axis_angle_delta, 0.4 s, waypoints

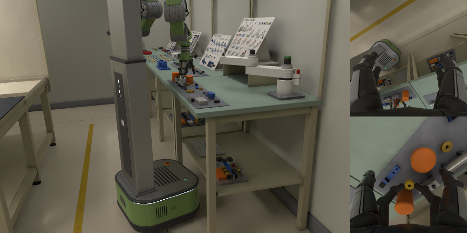R 336 170 836, 0 1 -100, -86 -51 0, 126, tips 19 -80 145, 18 74 147, -18 20 148, -18 -17 148. L 22 539 992, 0 0 -100, 68 73 0, 126, tips 18 74 147, 18 -74 147, -18 -74 147, -18 74 147. Base. Camera -659 -1601 1196, 43 85 -30, 88 -46 -4

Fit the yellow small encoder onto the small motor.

right position: 0.0 0.0 1.4; rotation: -0.86 0.52 -0.01 0.3; thumb: 0.0 0.1 0.0; index: 0.0 -0.1 0.0; middle: 0.0 -0.2 -0.1; ring: 0.0 0.3 -0.1
left position: 0.0 0.0 0.0; rotation: 0.96 0.29 0.00 0.1
base: 0.0 0.0 0.0
